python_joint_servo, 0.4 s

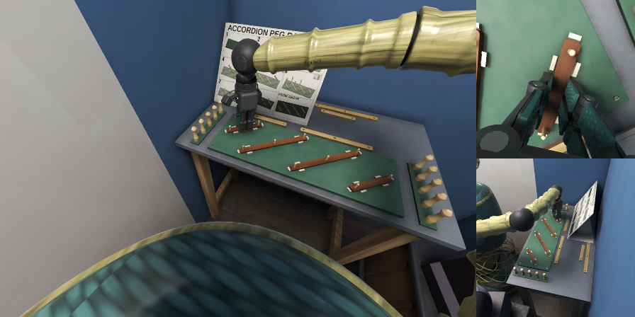R joints 115 3 77 100 114 76 -43, 575 255 18, 0 0 -100, 73 69 0, 19. Torso joints 454. Base. Camera 118 36 435, 56 30 -77, 47 -88 0
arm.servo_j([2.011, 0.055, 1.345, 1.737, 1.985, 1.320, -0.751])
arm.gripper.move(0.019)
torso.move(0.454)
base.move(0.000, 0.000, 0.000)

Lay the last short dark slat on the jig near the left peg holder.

arm.servo_j([2.010, 0.055, 1.345, 1.736, 1.985, 1.320, -0.752])
arm.gripper.move(0.035)
